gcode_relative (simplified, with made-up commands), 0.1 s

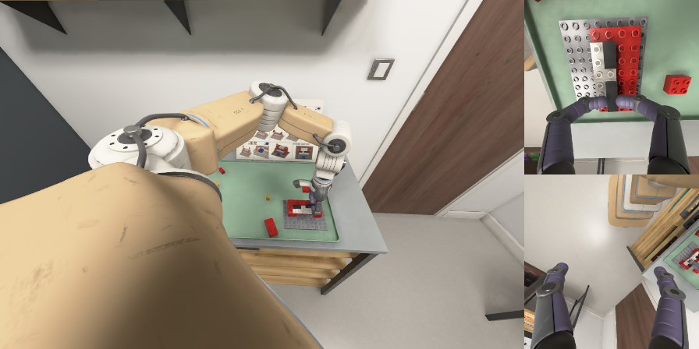R 282 -200 420, 0 0 -100, 0 100 0, 126, tips 0 -74 146, 0 74 147. L 420 284 52, 0 0 -100, 57 82 0, 10, tips 0 14 129, 0 -13 130. Base. Head 58 46. Camera 61 69 614, 37 59 -72, 84 -54 0

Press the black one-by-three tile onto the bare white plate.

T2 G91 G1 X0.1 Y0.1 Z-1.1 A0.0 B0.0 C0.0 S0.0
